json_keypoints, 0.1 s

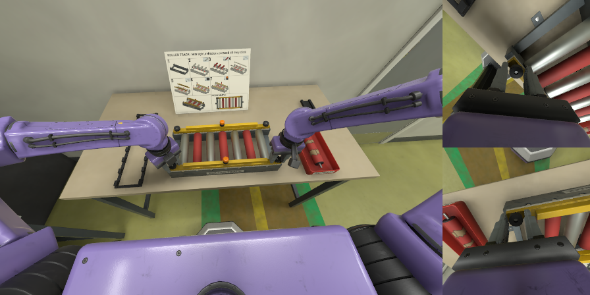R 381 -243 100, 0 0 -100, 1 100 0, 35. L 379 167 100, 0 0 -100, 67 -75 0, 35. Base. Head -4 57. Camera 120 -4 612, 54 -4 -84, -6 -100 0
{"right": {"points": [381.1, -242.5, 219.8, 380.9, -270.0, 99.8, 381.5, -215.2, 99.8]}, "left": {"points": [378.7, 166.9, 220.2, 397.1, 146.1, 100.3, 360.6, 186.9, 100.1]}, "base": [0.0, 0.0, 0.000], "head": [-0.065, 1.000]}

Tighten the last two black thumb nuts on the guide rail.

{"right": {"points": [381.1, -243.5, 219.7, 396.1, -266.6, 99.7, 366.4, -220.6, 99.7]}, "left": {"points": [378.3, 166.6, 220.0, 405.1, 159.4, 100.1, 352.2, 173.4, 99.9]}}
